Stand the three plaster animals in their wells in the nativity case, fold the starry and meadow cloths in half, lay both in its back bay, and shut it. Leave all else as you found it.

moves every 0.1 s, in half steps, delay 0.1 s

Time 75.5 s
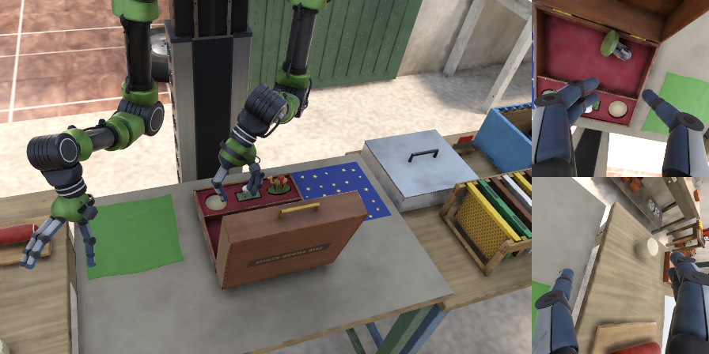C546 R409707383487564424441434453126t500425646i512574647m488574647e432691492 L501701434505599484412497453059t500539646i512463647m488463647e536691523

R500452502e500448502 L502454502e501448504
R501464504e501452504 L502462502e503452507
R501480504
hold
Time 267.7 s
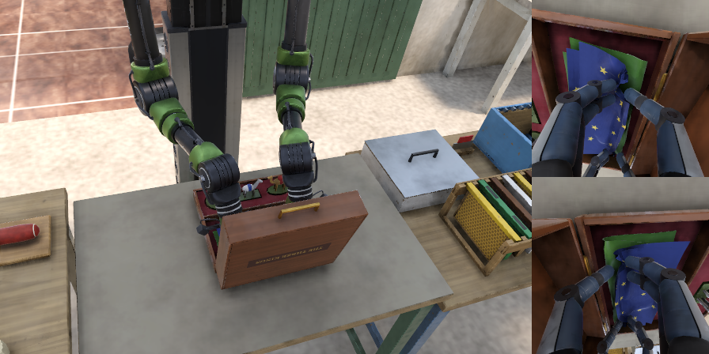C546 R502735417510599512463492593016t500482645i512515646m488516646e442679499 L539736431497600509536510407013t500516645i512485647m488486647e535679529

R501482494492502501500t500493500i500508500m500507500 L504486488492500497500t500508500i500492500m500492500
R501480494492504501500t500496500 L503482490492500497500t500504500
R501476496492504501500 L503476492490500497500
R503472496491504503500 L503470494490500497500
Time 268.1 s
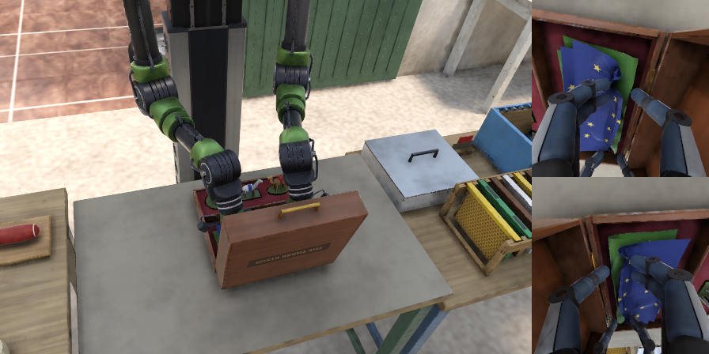C546 R502733416510599508465496594030t500476645i512523646m488523647e441679500 L540734429499600505536505407030t500524645i512477647m488477647e535679529

R502468498493506503500 L503466496
R501466504495506503500 L502464502494500499500
R498464512497506504500 L498462512
R495466521498506502500 L496462524
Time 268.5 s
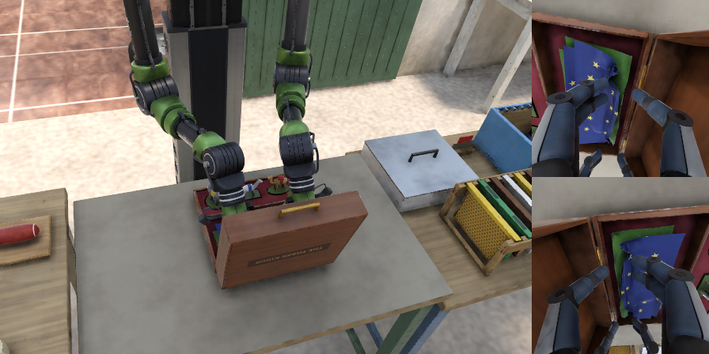C546 R502727416508600504468499595032t500475645i512524646m488524647e442679500 L540728428500600501536501407031t500525645i512476647m488476647e535679530

R492466529500506502500 L497462532
R489470533500506502500 L497466536
R490472529 L497470534
R492478525 L496476528
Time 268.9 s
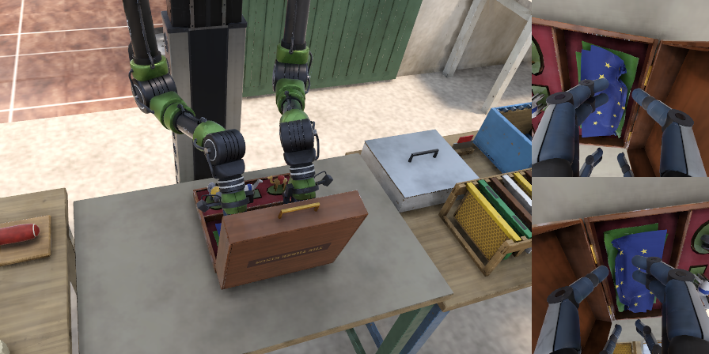C546 R501722420507600503471500596032t500475645i512524646m488524647e440680503 L540722433500600500536500407032t500525645i512476647m488476647e535680534

R496486516 L497486518
hold
hold
R500498502
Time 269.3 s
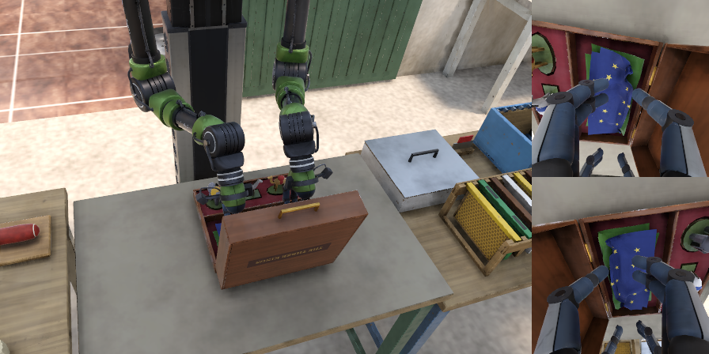C546 R500720422507600503472499596032t500475645i512524646m488524647e439680505 L540720436500600500536500407032t500525645i512476647m488476647e535680537

hold
R499500504t500501500 L500500502t500499500i500501500m500501500
R497508504500502502500t500504499i500497499m500497499 L501508504t500496499i500503499m500504499
R497518504t500503500i500497500m500497500 L501518504t500497500i500504500m500504500
R495530503499500504500t500504500i500496500m500495500 L503532507t500496499i500503499m500504499
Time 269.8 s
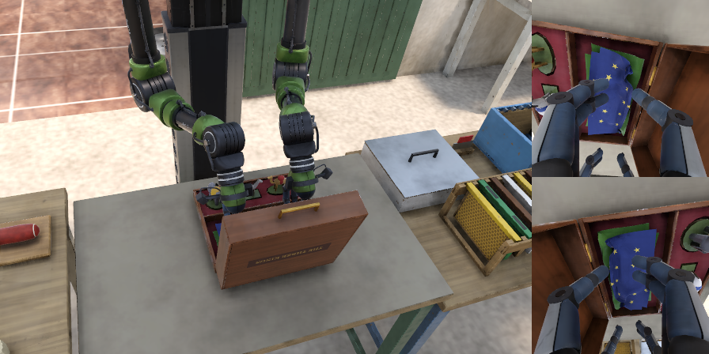C546 R500720423507600503472499596031t500476645i512523646m488524646e439680505 L540720436500600500536500407030t500524645i512477647m488477647e535680537

R495540503499500504500t500502500i500499500m500498500 L505542507502502500500t500490497i500508498m500508498
R497546504501500506500t500510497i500493498m500493498 L507548507t500496500i500504500m500505500
R499548504499500506500t500504500i500496500m500496500 L507546507502502500500t500498501i500503501
R499542504499500506500t500503501 L505542505t500500502i500502501m500502501
